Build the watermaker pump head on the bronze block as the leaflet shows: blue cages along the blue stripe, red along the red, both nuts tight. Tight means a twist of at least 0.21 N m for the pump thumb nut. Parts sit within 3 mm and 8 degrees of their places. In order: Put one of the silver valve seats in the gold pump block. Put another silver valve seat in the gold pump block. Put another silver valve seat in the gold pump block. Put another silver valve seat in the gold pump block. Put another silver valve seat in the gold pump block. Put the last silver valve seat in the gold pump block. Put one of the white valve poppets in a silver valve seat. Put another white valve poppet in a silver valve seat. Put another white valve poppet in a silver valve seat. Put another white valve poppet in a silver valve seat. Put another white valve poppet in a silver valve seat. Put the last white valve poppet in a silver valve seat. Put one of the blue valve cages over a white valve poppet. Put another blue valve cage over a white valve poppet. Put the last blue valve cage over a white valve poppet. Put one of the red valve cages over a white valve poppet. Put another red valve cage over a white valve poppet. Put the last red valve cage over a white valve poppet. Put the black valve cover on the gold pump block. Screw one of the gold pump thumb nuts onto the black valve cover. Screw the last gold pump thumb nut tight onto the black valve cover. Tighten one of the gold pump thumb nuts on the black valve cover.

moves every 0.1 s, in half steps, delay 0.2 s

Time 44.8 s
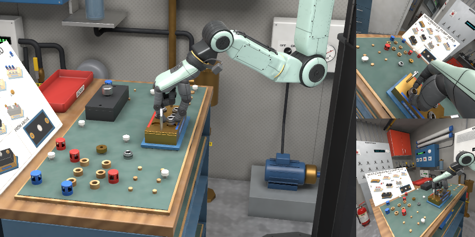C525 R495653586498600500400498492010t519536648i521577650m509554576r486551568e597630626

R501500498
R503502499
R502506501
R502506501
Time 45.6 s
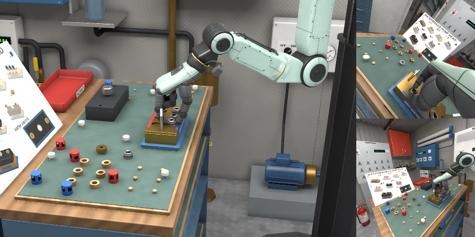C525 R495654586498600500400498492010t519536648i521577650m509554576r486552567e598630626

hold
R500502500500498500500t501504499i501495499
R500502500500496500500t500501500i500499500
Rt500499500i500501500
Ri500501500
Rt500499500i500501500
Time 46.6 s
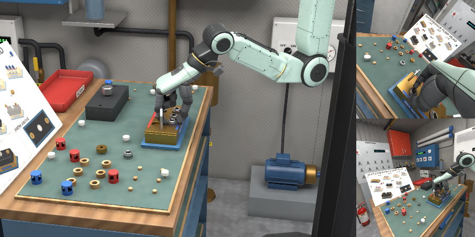C525 R495654586498600500400498491013t519534648i521578650m509554576r486552567e599630626

R496472500i499503500m500498509r500499506
R471462498500494500500i500499500m499499509r500499506
R446460495500484500500r500498505
R426466484500478500500r500498504
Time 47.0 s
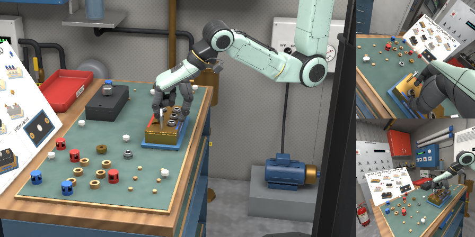C525 R494650586498600500400498491022t519528648i519587650m508552585r487550575e594630625

R417474472500478500500m500501502r500499502
R421484457500478500500
R432496442500476500500
R447514430500476500500
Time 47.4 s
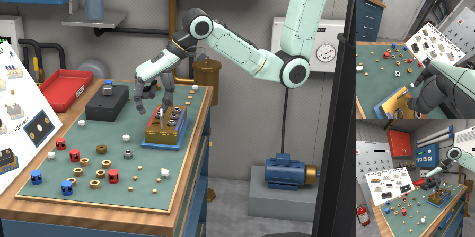C525 R477643581498600500403498475022t519528648i520586650m508552589r487548579e575627618

R462530424499478502500
R479552434499482502500
R491566450499486502500
R499564470499490502500
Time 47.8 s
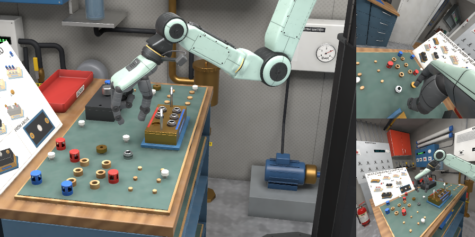C525 R466648566499600500409499458022t519528648i520586650m508553589r487548580e566624613

R501552487
R502532496497498501500
hold
R502500501499500502500
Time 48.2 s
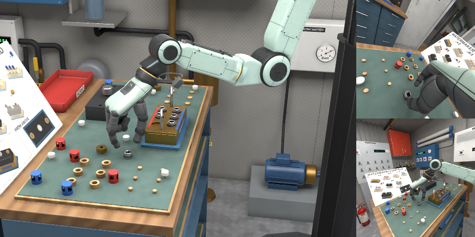C525 R465660561499600500412499453022t519528648i520586650m508553589r487548580e567624613

hold
R501504498t500501500
R501522498t500504500i500496500
R500538500t501508500i501492500
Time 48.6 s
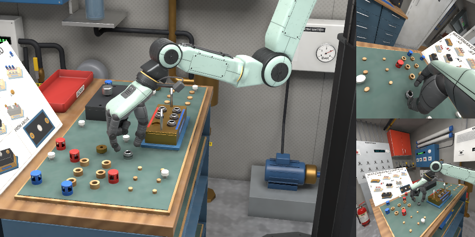C525 R466660561498600499412498453022t519528648i520586650m508553589r487548580e567624613

R500530500t500510500i501490500
R500512500t500501500i500499500
Rt500503499i500496499m500500498r500500498
Rt501507498i501492498m500500496r500500496
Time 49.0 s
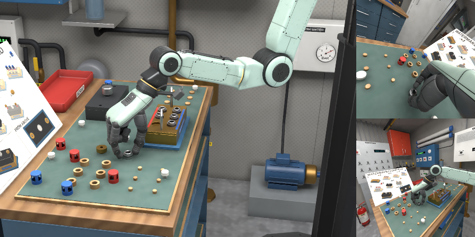C525 R465666560499600499412498453011t520536649i521578650m508553589r487548580e568625613

Rt501508498i501491498
R499496502t501509498i501492498m500500496r500500496
R500478509m500500496r500500497
R497460521m500500496r500500497
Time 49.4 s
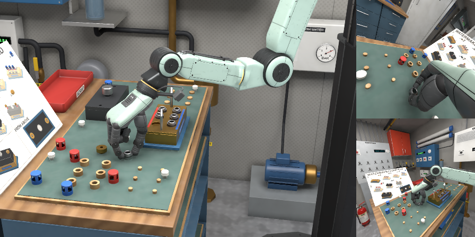C525 R466666560499600499412498453010t520536648i521576649m508553586r487548576e568625613

R496452548m500500496r500501497
R500452575
R519460586m500500497r500501497
R539466583500500500500m500500497r500501497
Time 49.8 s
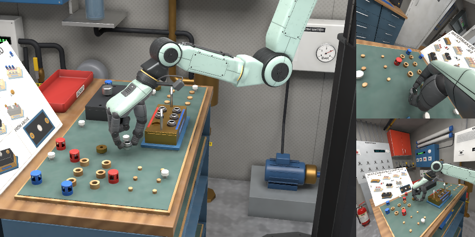C525 R465658568498600499412498453009t520536648i521576650m508553580r487549571e569625616

R561478568
R575488550m500501498r500502498
R566502530
R547510514
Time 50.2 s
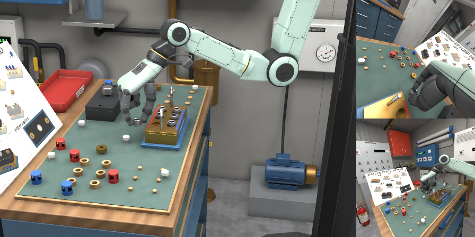C525 R475651584497600499412497453009t520536648i521576650m508553577r487550568e581628622

R522510505
R506504501
hold
hold
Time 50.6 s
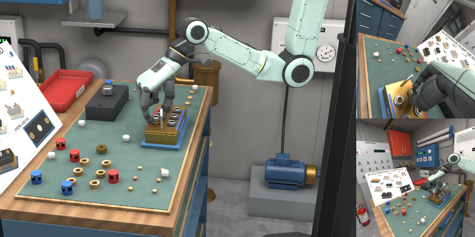C525 R484653587498600499412497453010t520536648i521576650m508554576r487552567e587629624

R502504501
R502506501
R502506501
R502506501
